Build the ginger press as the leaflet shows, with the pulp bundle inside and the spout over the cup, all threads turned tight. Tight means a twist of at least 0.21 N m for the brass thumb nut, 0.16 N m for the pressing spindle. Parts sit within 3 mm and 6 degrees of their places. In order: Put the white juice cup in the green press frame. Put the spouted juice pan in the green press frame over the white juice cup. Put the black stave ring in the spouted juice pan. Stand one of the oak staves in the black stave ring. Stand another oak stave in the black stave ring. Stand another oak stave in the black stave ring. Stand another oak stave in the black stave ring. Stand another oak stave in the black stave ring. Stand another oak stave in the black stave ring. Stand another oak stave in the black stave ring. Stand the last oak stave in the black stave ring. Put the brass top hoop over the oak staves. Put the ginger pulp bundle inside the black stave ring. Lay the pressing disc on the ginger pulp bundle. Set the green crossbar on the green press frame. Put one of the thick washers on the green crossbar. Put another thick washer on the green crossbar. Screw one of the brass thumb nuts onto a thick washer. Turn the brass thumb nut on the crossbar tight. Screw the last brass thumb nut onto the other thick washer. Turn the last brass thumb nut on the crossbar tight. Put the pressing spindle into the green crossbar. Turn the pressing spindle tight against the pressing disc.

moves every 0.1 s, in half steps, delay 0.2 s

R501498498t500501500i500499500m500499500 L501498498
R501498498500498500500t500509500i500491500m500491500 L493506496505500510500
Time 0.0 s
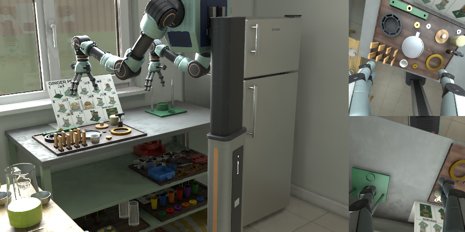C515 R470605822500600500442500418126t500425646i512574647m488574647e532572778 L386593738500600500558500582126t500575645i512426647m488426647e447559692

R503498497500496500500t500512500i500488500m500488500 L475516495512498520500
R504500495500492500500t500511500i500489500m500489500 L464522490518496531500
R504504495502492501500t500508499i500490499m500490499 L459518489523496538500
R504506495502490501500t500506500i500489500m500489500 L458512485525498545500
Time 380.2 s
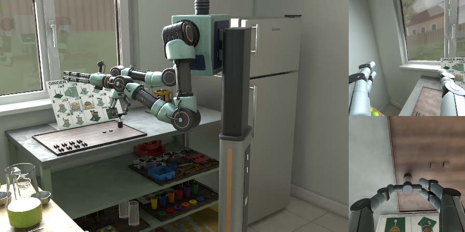C515 R420638793500600500421500439050t500465646i512532647m488533647e496582766 L391567685409492540538518591126t500575645i512426647m488426647e510601627

Rt500521494i500485496m500484496
Rt500522494i500483496m500482496
Rt500522494m500481496
Ri500486497
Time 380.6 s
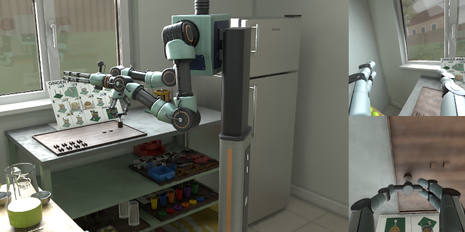C515 R420638793500600500421500439047t500468645i512530646m488532646e496582766 L391567685409492540538518591126t500575645i512426647m488426647e510601627

Ri500491498m500479495
hold
hold
Ri500488497m500481496
R500496497
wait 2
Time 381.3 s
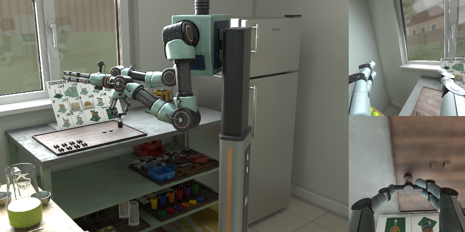C515 R421638793500600500421500439044t500469645i512526645m488533647e496582766 L391567685409492540538518591126t500575645i512426647m488426647e510601627

hold
R501482498
R501466498i500491497
R501446498
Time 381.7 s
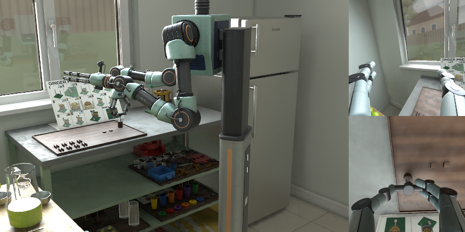C515 R420637793500600500421501439043t500469645i512525645m488533647e495581766 L391567685409492540538518591126t500575645i512426647m488426647e510601627

R502430501
R502422513502496504500
R504422532502492507500
R513432566504486508500
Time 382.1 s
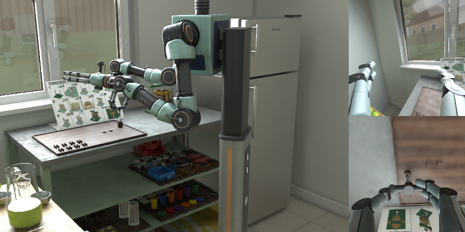C515 R420626793500600500421500438043t500469645i512525645m488533647e495581766 L391567685409491540538518591126t500575645i512426647m488426647e510601627

R518436596505482512500
R526442618505478512500
R533448622504476511500
R541450621505476507500
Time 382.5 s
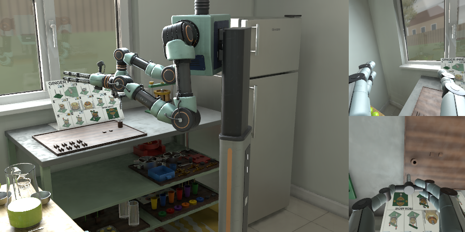C515 R422612807492600503428497430042t500469645i512524645m488534647e496579774 L391567685409491540538518591126t500575645i512426647m488426647e510601627

R545448617506478505500
R548446617505478504500
R552446615505478504500
R556444610504480501500
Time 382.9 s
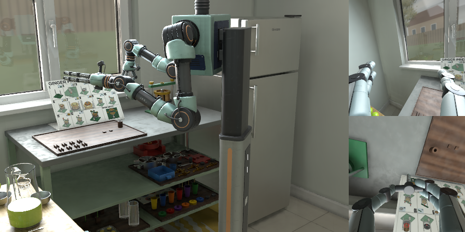C515 R429604830487599505440496420042t500469645i512524645m488534647e502575792 L391567685409491540538518591126t500575645i512426647m488426647e510601627

R560442608504482501500
R564440607506482500500
R570442603506482500500
R578448600503480497500
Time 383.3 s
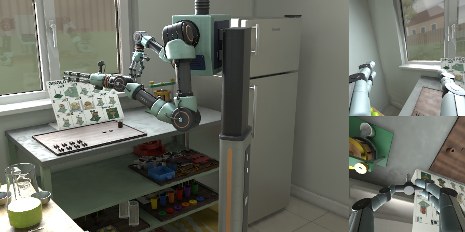C515 R440593853485599505452497412042t500469645i512524645m488534647e509565808 L391567685409491540538518591126t500575645i512426647m488426647e510601627

R586458596502480494500
R594474587501480490500
R599490575499482486500
R593506557499482483500
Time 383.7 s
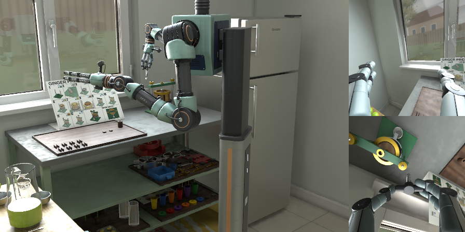C515 R457582877487599505466500406042t500469645i512524645m488534647e516554819 L391567685409491540538518591126t500575645i512426647m488426647e510601627

R579518540499484483500
R551528520498490487500
R530528507499494492500
R516518500
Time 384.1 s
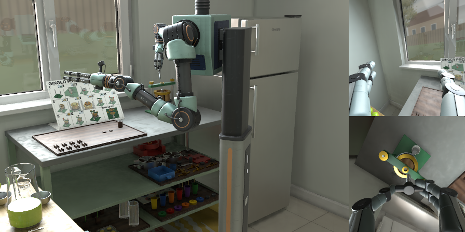C515 R475585888497600501478501402042t500470645i512524645m488534647e521547824 L391567685409491540538518591126t500575645i512426647m488426647e510601627

R505504497
R501498496500500500500
hold
hold
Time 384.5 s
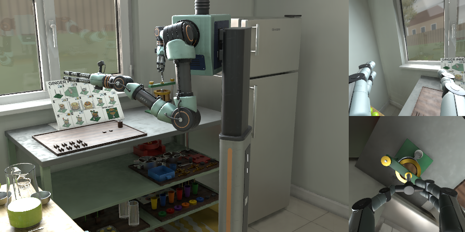C515 R477588889500600501480501402042t500470645i512524645m488534647e522548824 L391567685409492540538518591126t500575645i512426647m488426647e510601627

hold
hold
R501494496
R501494493
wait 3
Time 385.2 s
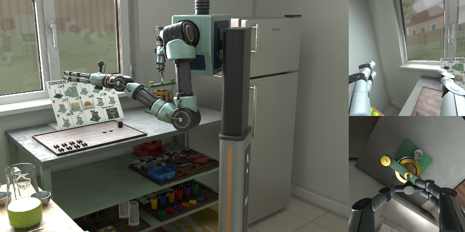C515 R477588889500600501480501402042t500470645i512524645m488534647e522548824 L391567685409492540538518591126t500575645i512426647m488426647e510601627

R503500500500500503500
R504504501503500505500
R506508500504500508500
R504508498504500508500
